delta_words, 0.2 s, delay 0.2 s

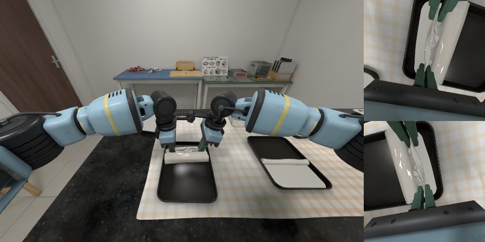R 78 372 337, -26 97 0, -1 0 100, 6. L -38 376 333, 10 99 0, 1 0 -100, 4. Base. Head 0 35. Camera 397, 0 57 82, 100 0 0

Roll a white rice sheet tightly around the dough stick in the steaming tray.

R left 1 up 1 away 3 open 12 L left 1 up 4 away 5 tipaway 0 open 14 B500500500
